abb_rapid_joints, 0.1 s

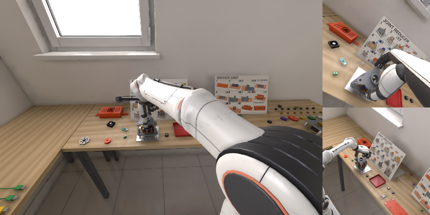R joints -26 0 103 -37 54 24, 596 213 132, 0 -2 -100, 100 -1 0, 99, tips 22 6 177, 34 125 178, 9 126 178, -14 61 80, -31 59 73. Torso joints 280. Base. Camera 30 153 586, 83 -4 -56, -5 -100 0
MoveAbsJ [-26.1,-0.2,102.7,-37.4,53.9,23.6], vmax, fine, tool0;
g_MoveTo 98.7;
Set_thumb [21.5,5.6,176.8];
Set_index [33.7,125.4,177.9];
Set_middle [8.7,125.8,177.6];
Set_ring [-13.9,61.1,79.5];
Set_little [-30.9,59.3,72.6];
Set_torso [280.0];
Set_base [0.0,0.0,0.0];

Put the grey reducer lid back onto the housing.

MoveAbsJ [-26.3,0.1,103.3,-38.2,53.4,24.5], vmax, fine, tool0;
g_MoveTo 83.7;
Set_thumb [22.6,25.1,176.7];
Set_index [32.6,115.6,178.0];
Set_middle [8.9,114.9,176.7];
Set_ring [-14.1,61.5,79.2];
Set_little [-30.0,58.9,73.4];
Set_base [0.2,0.0,0.0];
